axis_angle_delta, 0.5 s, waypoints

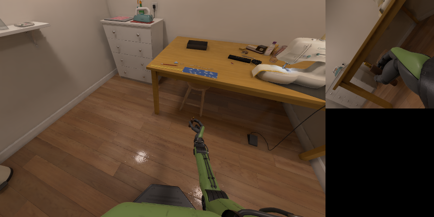R 615 -172 593, 80 59 0, 59 -80 0, 20, tips 15 29 124, 23 63 125, 6 64 125, -10 43 57. Base. Head 5 48. Camera 129 7 1259, 67 6 -74, 9 -100 0

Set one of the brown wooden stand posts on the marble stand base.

position: 0.0 0.0 4.9; gripper: 0.4; thumb: 0.0 1.0 -0.2; index: -0.1 -0.4 -0.1; middle: 0.0 -0.5 -0.2; ring: 0.0 0.1 -0.1
base: 0.0 0.0 0.0
head: 0.0 0.2
